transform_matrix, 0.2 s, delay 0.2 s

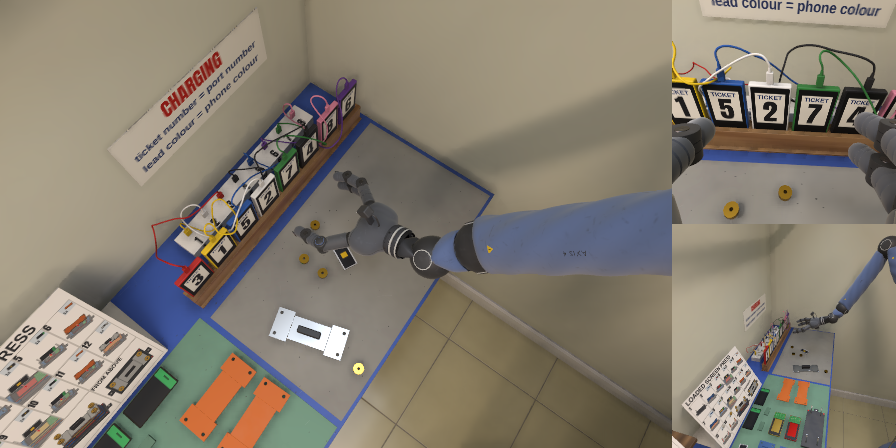R 377 -969 1028, 63 -67 -40, -73 -68 0, 122, tips 0 -73 177, 15 71 178, -15 72 178. Base. Camera 427 -610 1880, -8 -35 -94, -98 19 1
matrix: 0.273 -0.730 0.626 0.377 -0.297 -0.683 -0.667 -0.969 0.915 -0.004 -0.404 1.028; gripper: 0.122; thumb: 0.000 -0.073 0.177; index: 0.015 0.071 0.178; middle: -0.015 0.072 0.178
base: 0.000 0.000 0.000

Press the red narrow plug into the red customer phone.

done
